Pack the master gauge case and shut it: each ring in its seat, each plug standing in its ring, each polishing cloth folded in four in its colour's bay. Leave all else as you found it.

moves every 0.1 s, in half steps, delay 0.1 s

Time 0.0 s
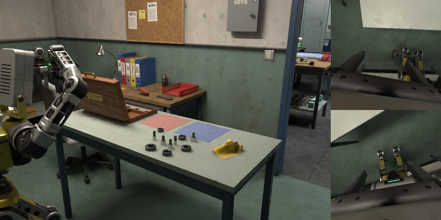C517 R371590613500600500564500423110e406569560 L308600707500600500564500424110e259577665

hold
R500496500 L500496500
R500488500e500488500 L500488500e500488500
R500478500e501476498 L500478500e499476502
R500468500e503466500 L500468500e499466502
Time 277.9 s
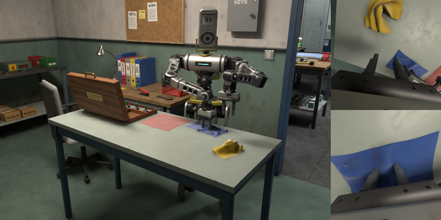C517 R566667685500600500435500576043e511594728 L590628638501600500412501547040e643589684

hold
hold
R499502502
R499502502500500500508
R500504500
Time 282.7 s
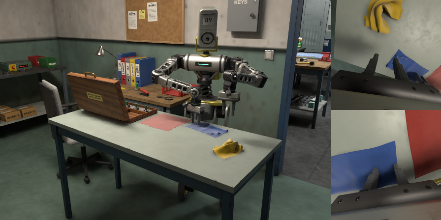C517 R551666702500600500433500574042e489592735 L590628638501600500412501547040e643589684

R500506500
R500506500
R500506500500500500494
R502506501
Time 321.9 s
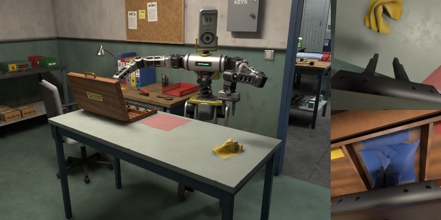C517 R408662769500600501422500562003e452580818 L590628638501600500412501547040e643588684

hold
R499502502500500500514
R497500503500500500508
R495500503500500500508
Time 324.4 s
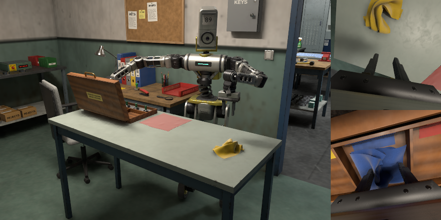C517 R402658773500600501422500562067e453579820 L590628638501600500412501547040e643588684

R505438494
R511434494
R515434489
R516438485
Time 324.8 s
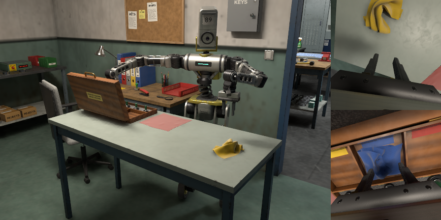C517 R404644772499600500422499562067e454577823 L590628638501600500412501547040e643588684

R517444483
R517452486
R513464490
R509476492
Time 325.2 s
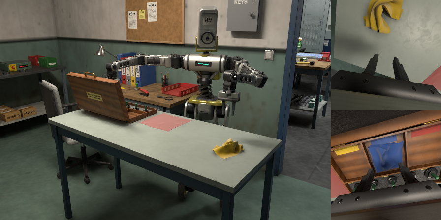C517 R407632769499600500422499562067e454576824 L590628638501600500412501547040e643588684

R507488495
hold
hold
hold
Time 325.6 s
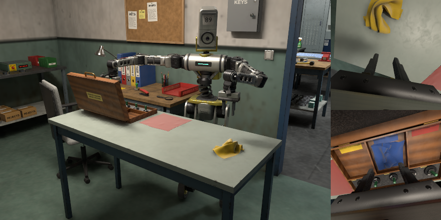C517 R408630768500600500422499562067e454576824 L590628638501600500412501547040e643588684

R500516500500502500491
R501532498500502500477
R505546497
R505556497498498499484
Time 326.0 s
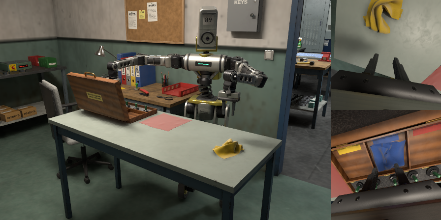C517 R409635768500600500422500563044e454576824 L590628638501600500412501547040e643588684

R505564497
R505566497500500500495
R504566498
R504562498
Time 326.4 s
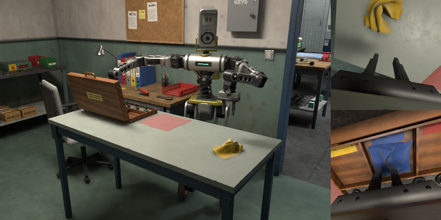C517 R410651767500600500422500563023e453577822 L590628638501600500412501547040e643588684

R504554498
R504548498
R503538500
R502528501
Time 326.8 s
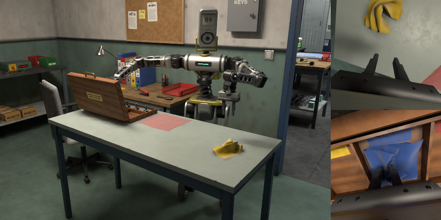C517 R411661767500600500422500563023e452579819 L590628638501600500412501547040e643588684

R502514501
hold
R500500500
hold
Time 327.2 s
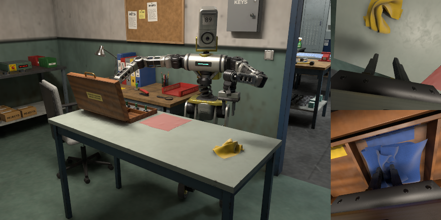C517 R411663767500600500422500563023e452580819 L590628638501600500412501547040e643588684

hold
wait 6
R500502500
R500504500
R500506500
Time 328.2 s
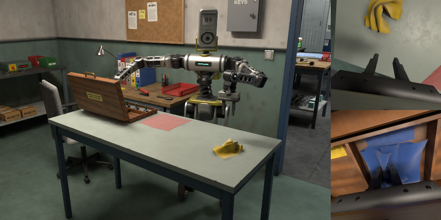C517 R411663767500600500422500563023e452580819 L590628638501600500412501547040e643588684

hold
R500504500
R499504502
hold
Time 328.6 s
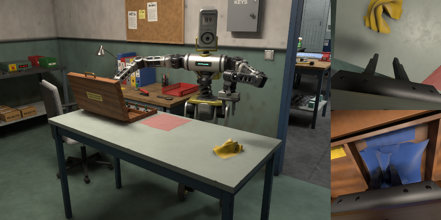C517 R411664767500600500422500562023e452580819 L590628638501600500412501547040e643588684

R500500500
hold
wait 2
R500502500
R500504500
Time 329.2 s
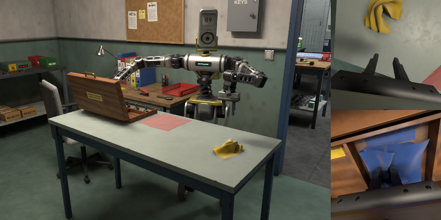C517 R411664767500600500422500562023e452580818 L590628638501600500412501547040e643588684

R500506500
hold
R500504500
hold
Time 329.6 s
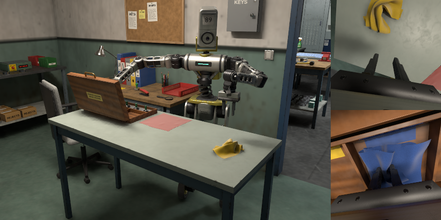C517 R411665767500600500422500563023e452580818 L590628638500600500412501547040e643588684

R500504500
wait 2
R500506500500500500507
R497504503
R495504506500500500507
R492504506
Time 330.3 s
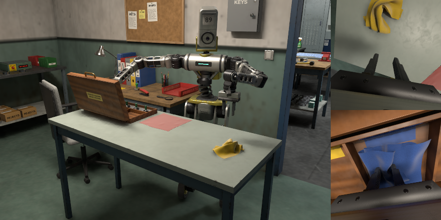C517 R410665768500600500422500563037e452580818 L590628638500600500412501547040e643588684

R492504506498500499507
R493504505
R493504508500500500507
R493504508
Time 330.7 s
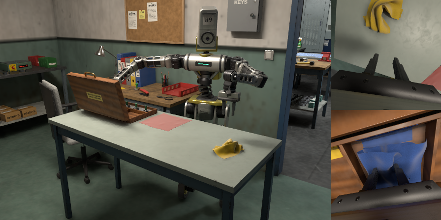C517 R409665768500600499422501563050e452580818 L590628638500600500412501547040e643588684

R493504508501500498507
R492504506
R492504506500500500507
R495504506
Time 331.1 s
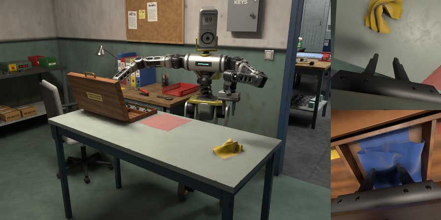C517 R408665770500600500422500563063e452581818 L590628638500600500412501547040e643588684

R495504506500500500508
R493504508 L500500500
R492504506500500500507
R492504506
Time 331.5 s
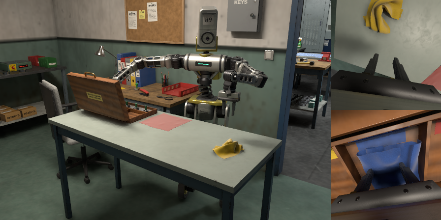C517 R406665771500600500422500563077e452581818 L590628638500600500412501547040e643588684

R495504506
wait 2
R499504502
R500504500
R504504498
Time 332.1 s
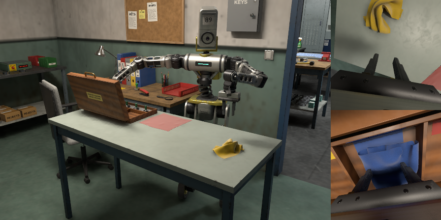C517 R406665771500600500422500563077e452581818 L590628638500600500412501547040e643588684

R505504497
R508504494
R509502492
R511502491500500497497
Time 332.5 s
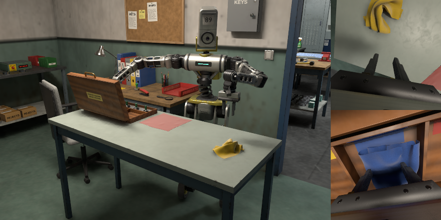C517 R407665771500600500422500563078e452581818 L590628638501600500412501547040e643588684

R509504492498500499490
R509504492
R510504495500500500509
R507502495
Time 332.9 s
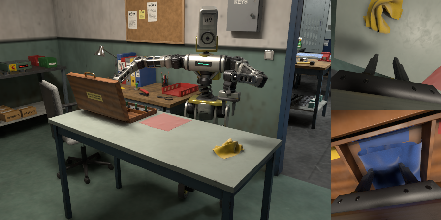C517 R408665769499600500422500563068e452580818 L590628638500600500412501547040e643588684

R504502498
hold
hold
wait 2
R500488500
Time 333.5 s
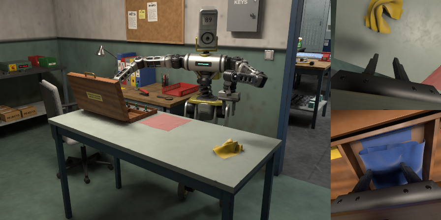C517 R409665769499600500422500563077e452580818 L590628638501600500412501547040e643588684

R501474498500500497500
R500460500
R500450497
R500446497
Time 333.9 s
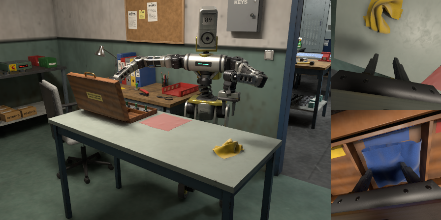C517 R409659769501600500422501563077e453579821 L590628638501600500412501547040e643588684

R498444499
R501444498
R505444497
R508446494
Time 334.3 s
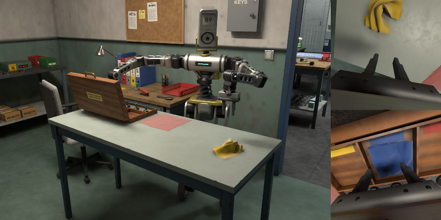C517 R409646768501600500422501563077e454577824 L590628638501600500412501547040e643588684

R508448491
R511452491
R509456492
R505466494
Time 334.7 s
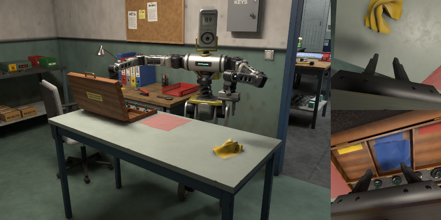C517 R412635766501600500422501563077e454576824 L590628638501600500412501547040e643588684

R504476495
R501486496
R501496498
hold
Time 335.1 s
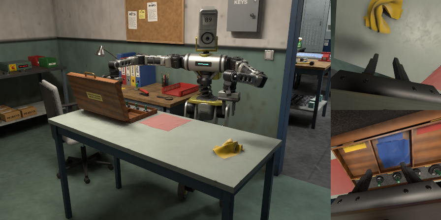C517 R412630765501600500422501563077e454575824 L590628638501600500412501547040e643588684

hold
R490512505500498500493
R481524510500498500481
R474534515
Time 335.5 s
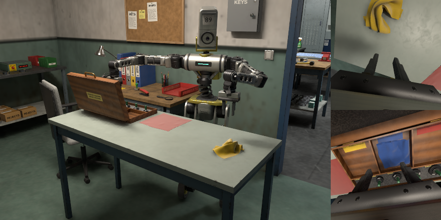C517 R411632766501600500422501562058e454576824 L590628638501600500412501547040e643588684

R469542518500500500487
R466548521
R465548522500500500488
R462548523
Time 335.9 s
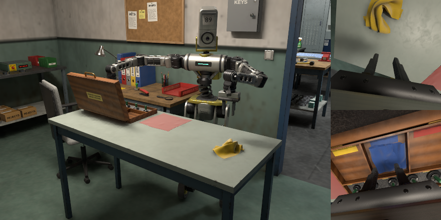C517 R404641770501600500421501562034e453577821 L590628638501600500412501547040e643588684

R460548521
R466554518500500503500
R474558517
R484556513
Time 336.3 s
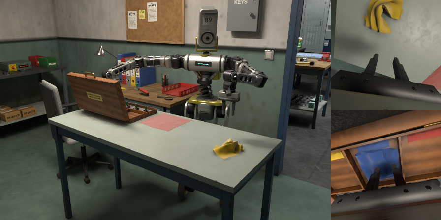C517 R396653775500600500421500562033e452581816 L590628638501600500412501547040e643588684

R493548508
R499538502
R501528498
R501516498
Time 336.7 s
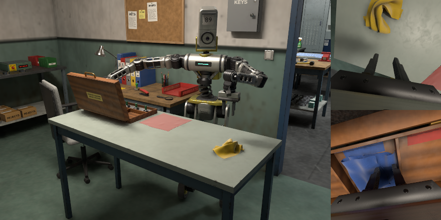C517 R395663776500600500421500562033e451584813 L590628638501600500412501547040e643588684

hold
hold
hold
hold
R500502500498500499500
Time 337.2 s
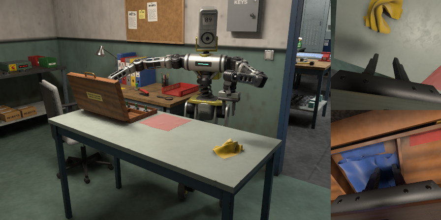C517 R395664776500600500421500562033e451584813 L590628638501600500412501547040e643588684

R500506500498500496500
R500508500498500496500
R500508500
hold
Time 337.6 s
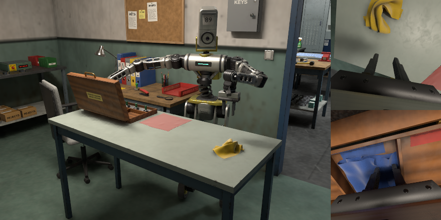C517 R395665776502600499422502562033e451585812 L590628638501600500412501547040e643588684

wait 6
R500506500
hold
hold
hold
R500504500500500500495
R499504502
R497504503500500500495
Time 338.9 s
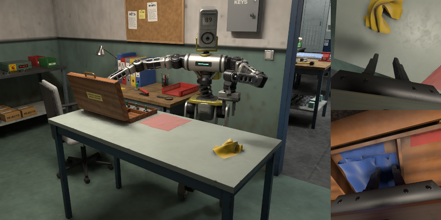C517 R395665776502600498421502562028e451585812 L590628638500600500412501547040e643588684

R495504503
R495504503500500500495
R496504505
R496504505501500498495
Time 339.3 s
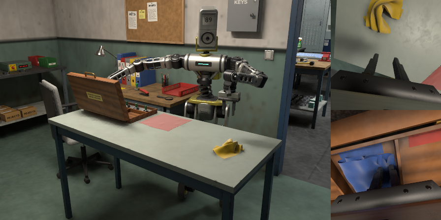C517 R394665776502600498421503562019e451585811 L590628638500600500412501547040e643588684

R495504503
R495504503500500500496
R496504505
R495504506502500501497
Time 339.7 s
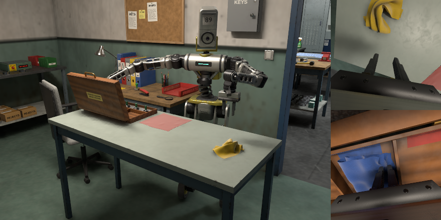C517 R393665777503600498421503562011e451586811 L590628638500600500412501547040e643588684

R493504505
R495504503500500500497
R497504503
R499504502502500501506
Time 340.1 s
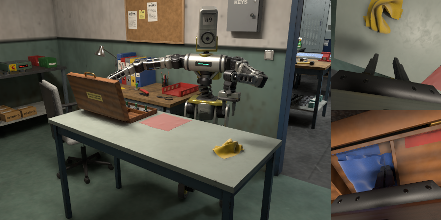C517 R392665778502600498421503562002e451586810 L590628638500600500412501547040e643588684

hold
hold
R499504502501500498497
hold
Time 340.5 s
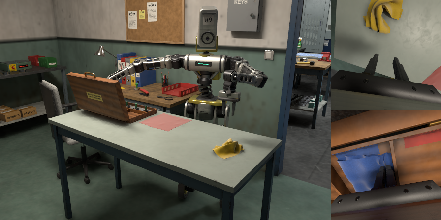C517 R392665778502600498421503562006e451586810 L590628638500600500412501547040e643588684

R500504500500500500506
hold
hold
R500504500500500500497
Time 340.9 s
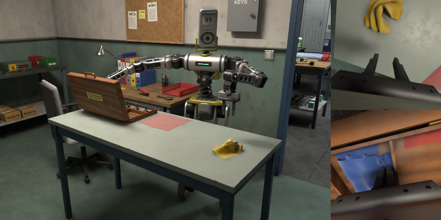C517 R392665778502600498422503562006e451586810 L590628638500600500412501547040e643588684

hold
R500496500500500500506
R500484500502500501500
R500470500502500501497
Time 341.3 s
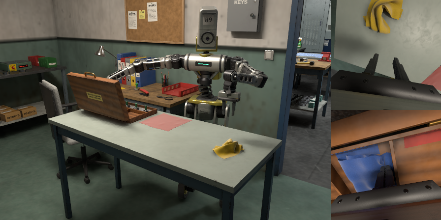C517 R392664778502600498422503562006e451585811 L590628638501600500412501547040e643588684

R500456500502500501500
R501448498503500503507
R505444497
R514446493502500501504
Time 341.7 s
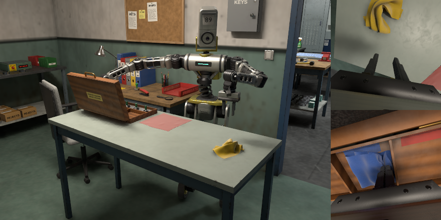C517 R392654778500600500421501562008e452581816 L590628638501600500412501547040e643588684

R525450487
R534454482500500500504
R538458480
R542464478501500498504
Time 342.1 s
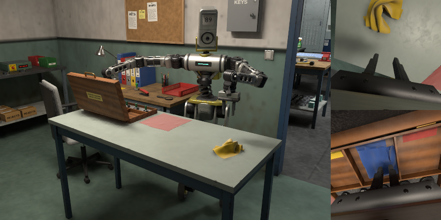C517 R398643775500600500421500562016e453577821 L590628638501600500412501547040e643588684

R539468476
R538468475500500500504
R539466473
R538468475
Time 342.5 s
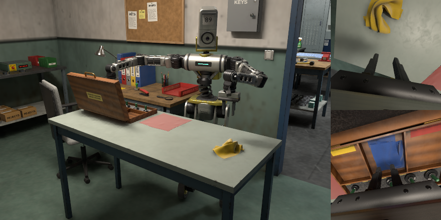C517 R406637770500600501422499562024e454576824 L590628638501600500412501547040e643588684

R534472479
R530478486
R522482490
R515486492498500499504
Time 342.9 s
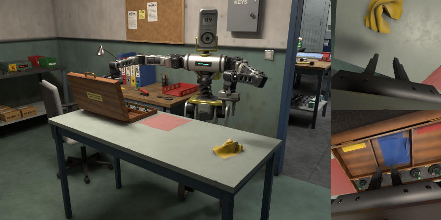C517 R414630765499600501421499562024e454575825 L590628638501600500412501547040e643588684

hold
hold
R500500500501500498497
R500500500
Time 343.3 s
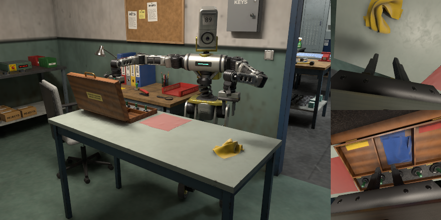C517 R416629765500600500422500562027e454575825 L590628638501600500412501547040e643588684

hold
hold
R518496489500494500500 L499500504500504500500
R536492473500486500500 L498498509500510500500
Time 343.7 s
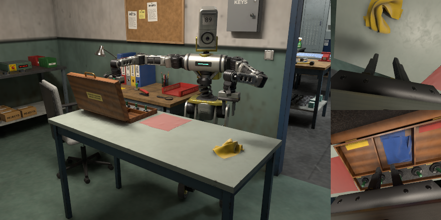C517 R416629764500600501421500562025e454575825 L590628638501600500412501547040e643588684

R557488462499480502500 L500498513500514500500
R571484458499478502500 L498498514500516500500
R580482456500474500500 L498500517502518501500
R587482454501472498505 L498500517502518501500
